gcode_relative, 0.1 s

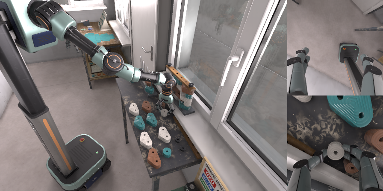R 397 -657 30, 0 0 -100, -8 100 0, 36, tips 0 -27 145, 12 26 146, -12 26 146. L 424 326 176, 0 0 -100, 0 -100 0, 126, tips 0 75 145, 12 -74 147, -12 -74 147. Base. Camera -295 -1039 782, 61 49 -62, 62 -78 0

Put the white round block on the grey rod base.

T1 G91 G1 X0.5 Y0.6 Z7.1 A-0.2 B-0.1 C-0.5 S21.1
